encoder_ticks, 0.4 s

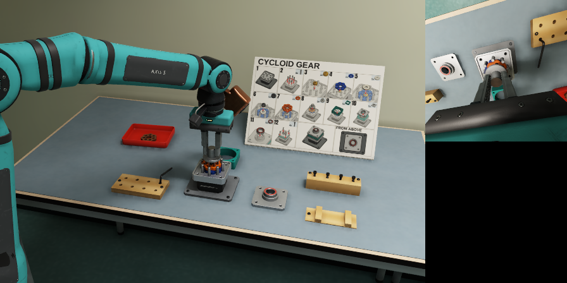R joints 39 4 105 0 71 -33, 541 -391 125, 0 0 -100, 11 99 0, 23. Camera -499 -557 749, 86 14 -49, 15 -99 -1
2494,2091,3248,2050,2854,1674,23

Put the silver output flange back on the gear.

2495,2092,3250,2050,2851,1673,9
